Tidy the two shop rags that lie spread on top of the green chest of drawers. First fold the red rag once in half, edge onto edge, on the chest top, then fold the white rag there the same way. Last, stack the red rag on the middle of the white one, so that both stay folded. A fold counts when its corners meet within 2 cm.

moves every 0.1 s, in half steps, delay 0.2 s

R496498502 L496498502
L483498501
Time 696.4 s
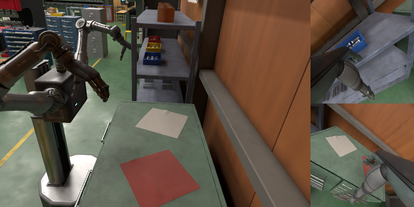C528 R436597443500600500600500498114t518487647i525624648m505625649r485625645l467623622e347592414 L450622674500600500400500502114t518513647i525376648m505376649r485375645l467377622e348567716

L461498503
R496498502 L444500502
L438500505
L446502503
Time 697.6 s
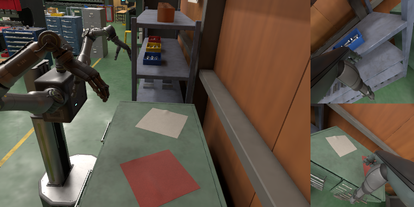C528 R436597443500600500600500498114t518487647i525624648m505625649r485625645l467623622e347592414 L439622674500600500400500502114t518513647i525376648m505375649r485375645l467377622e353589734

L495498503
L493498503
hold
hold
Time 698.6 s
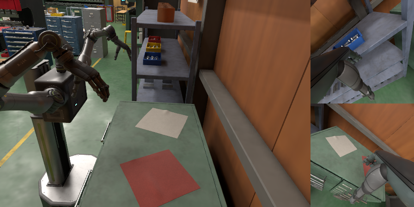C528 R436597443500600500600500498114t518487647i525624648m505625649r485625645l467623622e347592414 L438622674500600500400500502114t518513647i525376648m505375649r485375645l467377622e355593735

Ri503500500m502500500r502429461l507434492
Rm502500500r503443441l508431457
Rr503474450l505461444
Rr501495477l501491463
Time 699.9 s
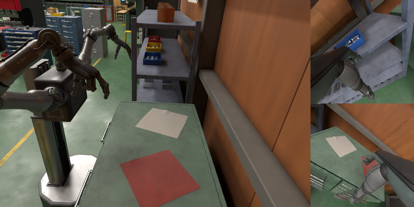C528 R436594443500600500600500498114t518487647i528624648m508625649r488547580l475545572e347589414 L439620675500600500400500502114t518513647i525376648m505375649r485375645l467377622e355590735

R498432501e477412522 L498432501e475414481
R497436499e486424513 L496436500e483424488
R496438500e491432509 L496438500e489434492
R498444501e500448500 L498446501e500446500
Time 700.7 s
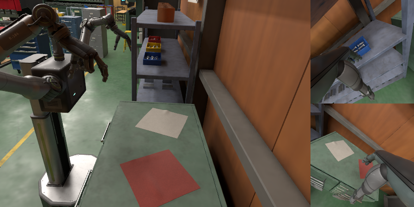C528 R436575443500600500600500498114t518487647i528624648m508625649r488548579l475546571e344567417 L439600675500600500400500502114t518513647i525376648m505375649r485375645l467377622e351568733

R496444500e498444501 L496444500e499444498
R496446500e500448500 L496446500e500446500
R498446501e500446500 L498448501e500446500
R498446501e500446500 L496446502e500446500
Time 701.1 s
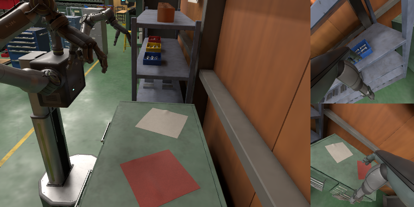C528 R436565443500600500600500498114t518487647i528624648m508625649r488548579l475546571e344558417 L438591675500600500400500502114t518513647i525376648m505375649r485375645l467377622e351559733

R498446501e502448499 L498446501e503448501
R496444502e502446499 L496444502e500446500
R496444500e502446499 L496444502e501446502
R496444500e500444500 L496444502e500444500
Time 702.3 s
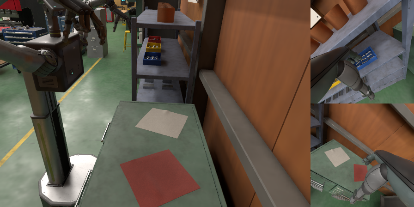C528 R436538443500600500600500498114t518487647i528624648m508625649r488548579l475546571e344531417 L439564675500600500400500502114t518513647i525376648m505375649r485375645l467377622e351531733

R496460502e527482476 L496460502e527480520
R498472501e524490480 L498472501e524488518
R498484501e513494490 L498484501e513494509
Re500492500 Le500494500
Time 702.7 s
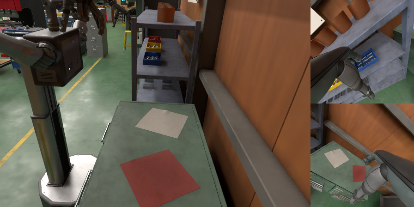C528 R435530443500600500600500498114t518487647i528624648m508625649r488548579l475546571e345524415 L438556675500600500400500502114t518513647i525376648m505375649r485375645l467377622e353525734

R494496501
hold
hold
L496498502
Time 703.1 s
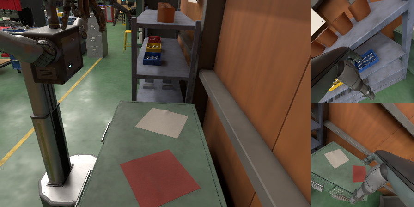C528 R436528443500600500600500498114t518487647i528624648m508625649r488548579l475546571e347524414 L439554674500600500400500502114t518513647i525376648m505375649r485375645l467377622e355524735

hold
hold
R499498498
R502498495499498498500
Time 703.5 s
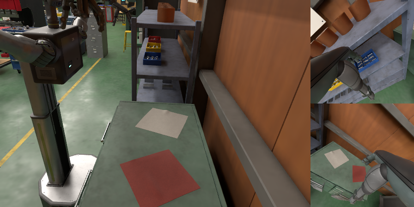C528 R436528443500600500600500498114t518487647i528624648m508625649r488548579l475546571e346523414 L438554675500600500400500502114t518513647i525376648m505375649r485375645l467377622e354523735

R507500490501498497500
R514502487500496496500
R522504481502496495500
R530504475502494495500
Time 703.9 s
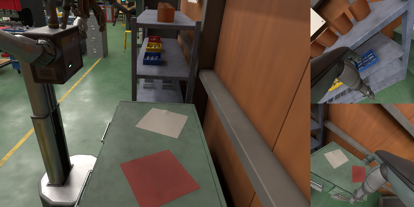C528 R437528442501600500600499498114t518487647i528624648m508625649r488548579l475546571e347523414 L438554675500600500400500502114t518513647i525376648m505375649r485375645l467377622e354523735

R534506469502492495500e533532485
R538510464501492493500
R547514463500492491500
R553520457500492491500e551548481
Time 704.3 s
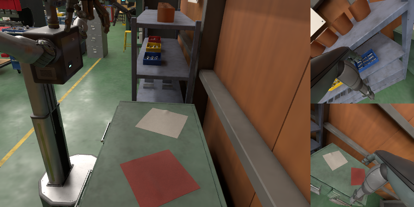C528 R442529438503600501600497502114t518487647i528624648m508625649r488548579l475546571e350526412 L439554674500600500400500502114t518513647i525376648m505375649r485375645l467377622e354523735

R559524452502492490500e551552482
R563530451502490490500e558558482
R568536448502490490500e563562484
R572542446500490491500
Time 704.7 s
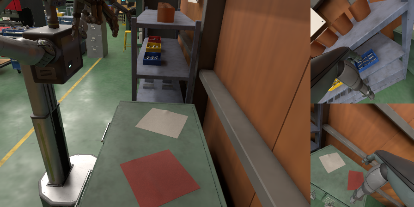C528 R451532431508600502599492507114t518487647i528624648m508625649r488548579l475546571e359535408 L439554674500600500400500502114t518513647i525376648m505375649r485375645l467377622e355524735

R576550446500492491500
R582560448498492492500
R584570449498492492500
R585578451499492494500
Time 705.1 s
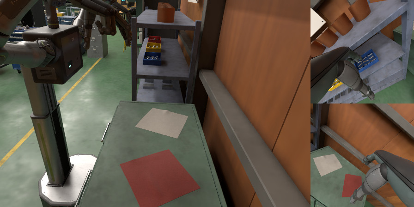C528 R464539422513599504598487512114t518487647i528624648m508625649r488548579l475546571e370545405 L439553674500600500400500502114t518513647i525376648m505375649r485375645l467377622e354523735

R585588456498492496500
R585596460498492496500
R586604466497490499500
R585612473497492499500
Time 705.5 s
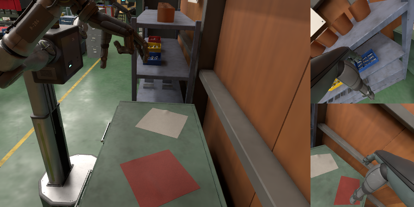C528 R478552413516599505597484517114t518487647i528624648m508625649r488548579l475546571e382558405 L439553674500600500400500502114t518513647i525376648m505375649r485375645l467377622e355523735

R582618481496492502500
R578622488496492502500
R575626496495490504500
R570628503495490504500
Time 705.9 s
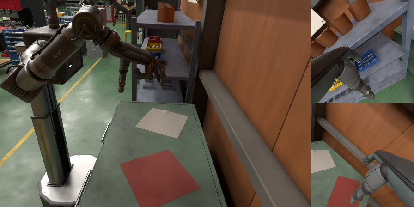C528 R493570408515599506596484522114t518487647i528624648m508625649r488548579l475546571e395571408 L439553674500600500400500502114t518513647i525376648m505375649r485375645l467377622e355523735

R564628510494490505500
R559626517494490505500
R552622522494488507500
R546618527494488507500
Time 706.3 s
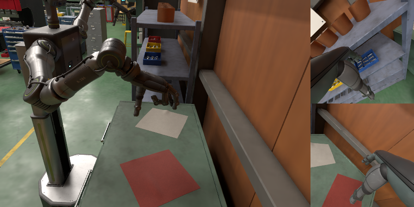C528 R506592407512599505595487528114t518487647i528624648m508625649r488548579l475546571e406584414 L439553674500600500400500502114t518513647i525376648m505375649r485375645l467377622e355524735

R540612530494488507500
R535604532496490506500
R531596532496490506500
R524586533496490506500
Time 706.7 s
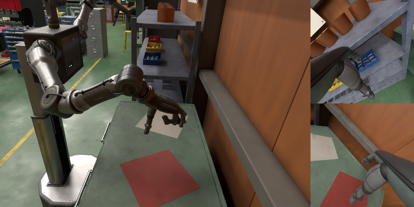C528 R514613411507600503593492535114t518487647i528624648m508625649r488548579l475546571e414594421 L439553674500600500400500502114t518513647i525376648m505375649r485375645l467377622e355524735

R519576531496492506500
R515564528496492506500
R511554524498494505500
R508540521497494504500
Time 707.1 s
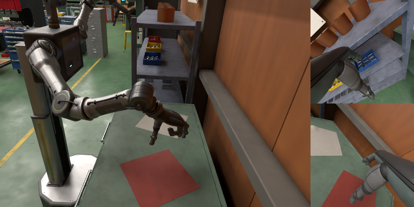C528 R519628416503600502591497541114t518487647i528624648m508625649r488548579l475546571e420602427 L439553674500600500400500502114t518513647i525376648m505375649r485375645l467377622e355524735

R502530514
R501516511
R498506505500498500500
hold
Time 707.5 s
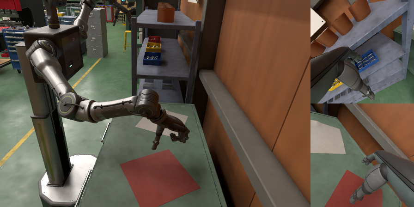C528 R521637419500600500590500544114t518487647i528624648m508625649r488548579l475546571e423605430 L439554674500600500400500502114t518513647i525376648m505375649r485375645l467377622e355524735

hold
hold
hold
hold
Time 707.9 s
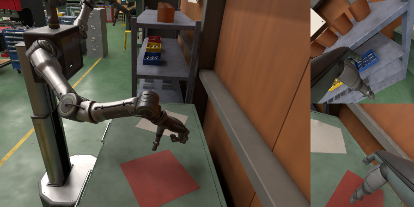C528 R521638420500600500589500545114t518487647i528624648m508625649r488548579l475546571e423606431 L439553674500600500400500502114t518513647i525376648m505375649r485375645l467377622e355524735

hold
R494496501
hold
hold
R496496502
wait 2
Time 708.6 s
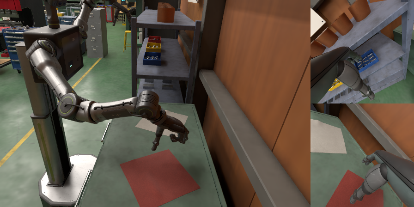C528 R521637420500600500589500545114t518487647i528624648m508625649r488548579l475546571e423606430 L439553674500600500400500502114t518513647i525376648m505375649r485375645l467377622e355524735

R496502502t500503501i500494501m500497500
R496506502t500507501i500491501m500493500
R495512503t500510501i500489500m500490500
R495512503t500510500i500490500m500489500
R495512503t500510500i500490500m500490500
R496512500t500510500i500490500m500490500
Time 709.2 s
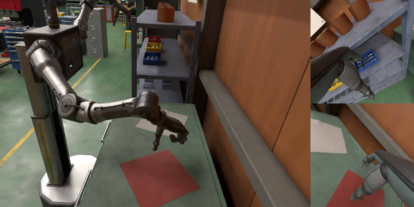C528 R521638420500600500589500545104t518494648i528614650m508618649r488548579l475546571e422606430 L439553674500600500400500502114t518513647i525376648m505375649r485375645l467377622e355524735

R496512500t500511500i500490500m500490500
R496512500t500511500i500490500m500489500
R496512502t500510500i500489500m500489500
R496512502t500510500i500489500m500489500
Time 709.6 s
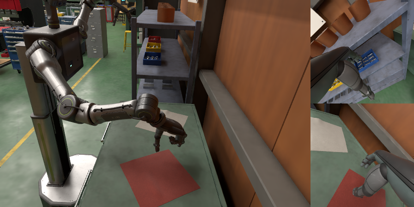C528 R521641420500600500589500545077t518507648i528601649m508604649r488548579l475546571e422608431 L439553674500600500400500502114t518513647i525376648m505375649r485375645l467377622e355524735

R496512502t500510500i500493500m500489500
R496512502t500509500i500495500m500495500
R496512502t500503500i500496500m500495500
R496512502t500503500m500496500
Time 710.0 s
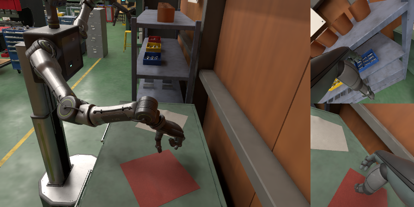C528 R520643420500600500589500545051t518520648i528588649m508590649r488548579l475546571e421609431 L439553674500600500400500502114t518513647i525376648m505375649r485375645l467377622e355524735

R496512502t500502499i500498499m500498499
R498512501t501513497i499493498m500494498r500501497l500500498
R498512501t500502500i501500500m500499500r500500499l501500500
R498512501t500504500i500498500m500498500l500500499
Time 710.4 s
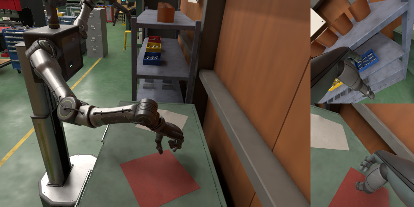C528 R520646420500600500589500545041t518526648i528584649m507585649r488548579l475546571e421610431 L439553674500600500400500502114t518513647i525376648m505375649r485375645l467377622e355524735

R496512502t499495501i500504501m500502501r500500502l500500501
R496510500r500500501
R496506500
hold
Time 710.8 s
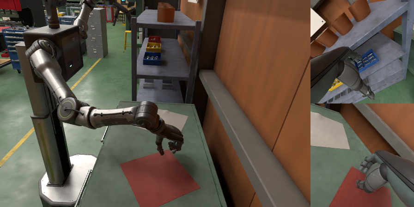C528 R520648420500600500589500545034t518531647i528582649m507582648r488548578l474546570e421611431 L439553674500600500400500502114t518513647i525376648m505375649r485375645l467377622e355524735

R498500501
hold
hold
hold
